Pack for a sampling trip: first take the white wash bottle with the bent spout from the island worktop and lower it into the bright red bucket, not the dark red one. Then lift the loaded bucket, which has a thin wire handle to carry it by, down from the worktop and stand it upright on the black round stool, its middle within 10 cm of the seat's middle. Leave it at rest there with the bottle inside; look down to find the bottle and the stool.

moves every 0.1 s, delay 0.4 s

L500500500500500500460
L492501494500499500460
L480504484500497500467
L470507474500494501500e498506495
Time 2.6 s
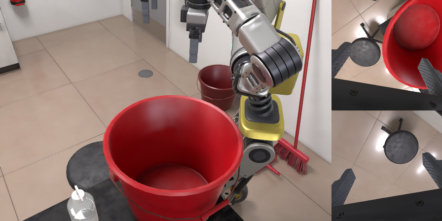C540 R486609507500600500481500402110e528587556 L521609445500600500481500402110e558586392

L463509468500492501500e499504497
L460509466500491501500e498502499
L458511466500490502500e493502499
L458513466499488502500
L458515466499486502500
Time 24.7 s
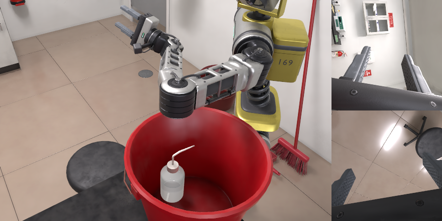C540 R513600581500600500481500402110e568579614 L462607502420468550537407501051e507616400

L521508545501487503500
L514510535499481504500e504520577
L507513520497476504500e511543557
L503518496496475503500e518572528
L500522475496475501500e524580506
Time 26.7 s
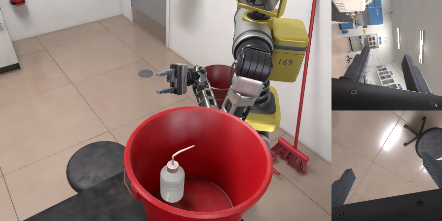C540 R513600581500600500481500402110e568579615 L494660473432474431498407537051e550695446

L508521458503488499500e526499491
L504515463503491500500e522498495
L501509471502494500500e518498498
L499504482e511499500
L499501493501499500500
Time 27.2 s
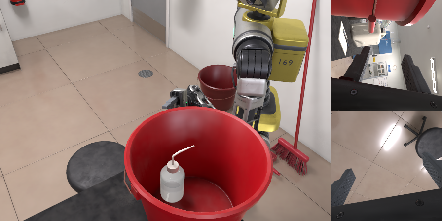C540 R513600581500600500481500402110e568579615 L500675447453479414487406530051e564696435

hold
hold
L494500496500498500480e499501507
L488499490500495500500e498502514
L488497486500495500500e500502514
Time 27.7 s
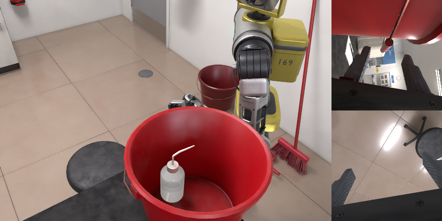C540 R513600581500600500481500402110e568579615 L501678436461481410485405527051e572695434

L491497484500497500500e504501510
L493497483e507500507
L493497483e507499505
L494494487502500501500e502500503
L496491493503500502500
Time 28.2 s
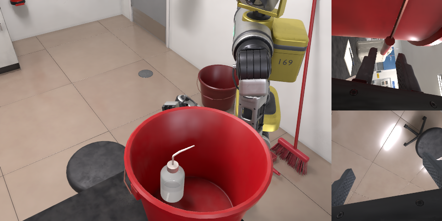C540 R513600581500600500481500402110e568579614 L496678432466481408483405526031e572696438

L497486501505500503500
L498482507507500505500
L498479508508500506500
L498477507510500507500e483501509
L499476505511500508500e481501509
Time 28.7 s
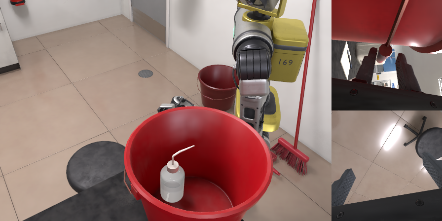C540 R513600581500600500481500402110e568579615 L493674425467483407485404522031e573696441

L499475502511500508500e481500512
L500475501511500507500e478500510
L500474500510500506500e477499510
L500473499507500505500e478498512
L501472497504500503500
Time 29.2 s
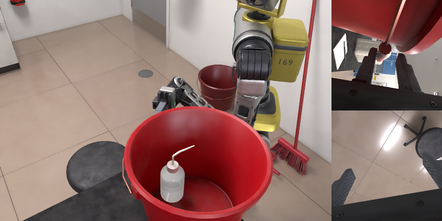C540 R513600581500600500481500402110e568579615 L492662429468497405497400504031e566697447

L503472496
L504471495
L505470493498498500500
L506469490498496499500
L508468484499490498500e469488516
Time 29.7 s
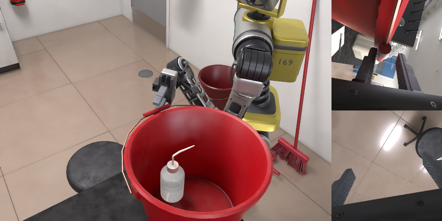C540 R513600581500600500481500402110e568579615 L493647428468508406506401490031e554696454

L511467478500483498500e463482521
L513469473502479499500e458477515
L515472469505478501500
L517476468510481504500
L517481470515485506500
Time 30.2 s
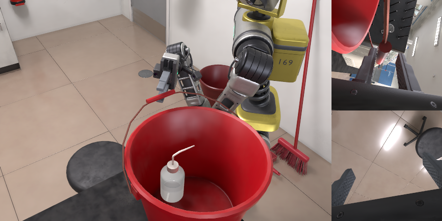C540 R513600581500600500481500402110e568579614 L496630421479507402505400492031e540691461

L518484471518491509500
L518485470519496511500
L519487469519499513500e462442505
L519490468519500513500e466436500
L519493469518500513500e472435492
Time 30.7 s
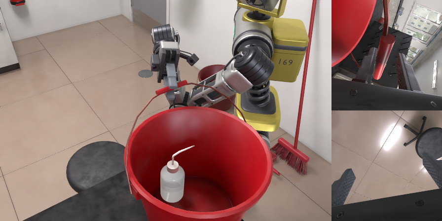C540 R513600581500600500481500402110e568579615 L505617405512527404515404475031e515675465

L518496470518500513500e479432490
L514500475515500511500e487444489
L511503482511500508500
L505502490506500505500
hold
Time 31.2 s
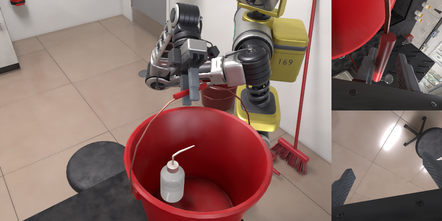C540 R513600581500600500481500402110e568579615 L515611389505559419535423446031e495642464

hold
hold
L501500500
L501500500500500500468
hold
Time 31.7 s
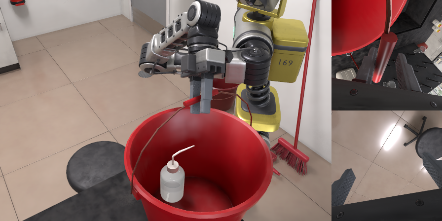C540 R513600581500600500481500402110e568579614 L519612381496573432544440433031e491623459

hold
hold
L499498501
L496492505
L492485511e502491514
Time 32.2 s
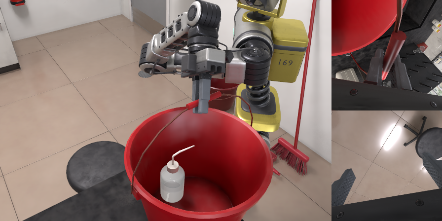C540 R513600581500600500481500402110e568579614 L519612381496573431544439434013e491623459

L491479514e504484521
L493475514e504482515
L494474511e503483507
L494474509499500500500
L495476508
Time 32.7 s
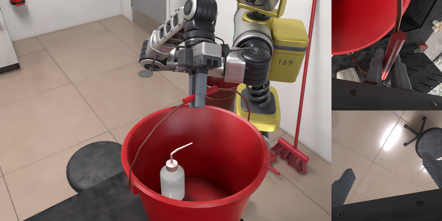C540 R513600580500600500481500402110e568579614 L517609384497573432544440433013e491622462

L496478507
L498486505
hold
hold
hold
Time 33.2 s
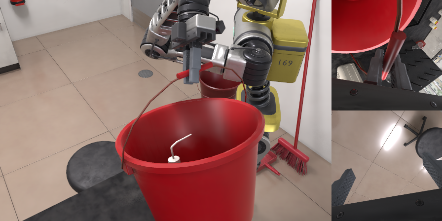C540 R513600581500600500481500402110e568579614 L514596389497573431544439434013e493613466

hold
hold
hold
hold
hold
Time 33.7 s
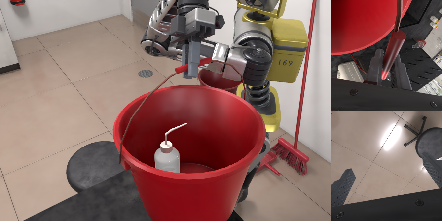C540 R513600581500600500481500402110e568579614 L513594389497573432544440434013e493611466

hold
L488498511
L476497521501501500500
L467497528500502500500
L464497531500503501500
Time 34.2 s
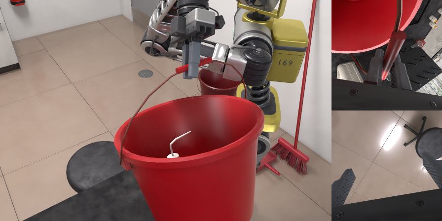C540 R513600580500600500481500402110e568579614 L513594389497572431544439434013e493611466

L461497534500503501500
L460497535500503500500
L459498536500503499500
L459498535500504500500
L460497535500504500500
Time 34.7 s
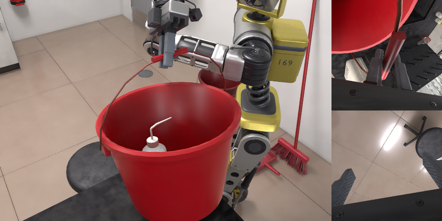C540 R513600581500600500481500402110e568579614 L498594402495573432543440433013e495617473

L460497535500504500500
L460497536500505500500
L460497536500506500500
L460496537500506500500e507486509
L461496537500506501500e506481508
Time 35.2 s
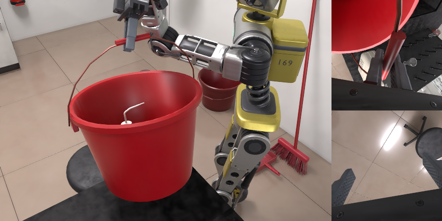C540 R513600581500600500481500402110e568579614 L477594419492573432539440431013e498620481

L461496538500507501500e505480504
L462496537500509500500
L466496536500511500500
L470495535500512501500
L477497532500513501500
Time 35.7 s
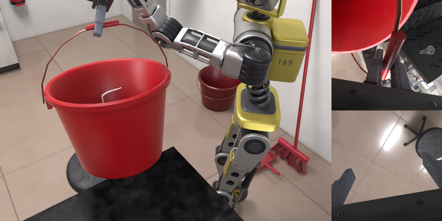C540 R513600581500600500481500402110e568579614 L452595441485573433532440427013e501615486

L483500529500515501500
L487506527500516500500e500509503
L489513526500515500500e496518501
L489522525500514500500e497528501
L490528526500515501500e497534503
